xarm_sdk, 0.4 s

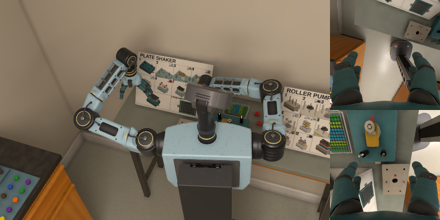R 442 28 119, -2 -5 -100, -96 28 0, 112, tips 19 -66 131, 19 65 131, -19 66 131, -19 -66 131. L 379 348 345, 0 0 -100, 0 -100 0, 112, tips 19 66 131, 19 -66 131, -19 -66 131, -19 66 131. Base. Camera -830 -96 1638, 64 17 -75, 12 -99 -12
right.set_servo_cartesian([442.0, 28.2, 119.1, 179.8, -2.8, -106.0])
right.set_gripper_position(850)
right.move_thumb(18.8, -66.0, 130.8)
right.move_index(18.6, 65.5, 131.0)
right.move_middle(-18.6, 66.0, 131.2)
right.move_ring(-18.6, -66.1, 131.1)
left.set_servo_cartesian([379.1, 347.7, 344.5, 180.0, 0.1, 0.0])
left.set_gripper_position(850)
left.move_thumb(18.6, 66.1, 131.0)
left.move_index(18.6, -66.1, 131.0)
left.move_middle(-18.6, -66.1, 131.0)
left.move_ring(-18.6, 66.1, 131.0)
base.move(0.0, 0.0, 0.0)

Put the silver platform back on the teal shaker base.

right.set_servo_cartesian([429.6, 115.6, 84.0, 179.8, -0.2, -105.8])
right.move_thumb(18.7, -65.6, 130.9)
right.move_index(18.6, 65.9, 130.8)
right.move_middle(-18.6, 66.5, 130.7)
right.move_ring(-18.6, -66.0, 130.8)
left.set_servo_cartesian([378.9, 347.5, 344.4, 179.9, 0.1, 0.0])
base.move(0.0, -0.2, 0.0)
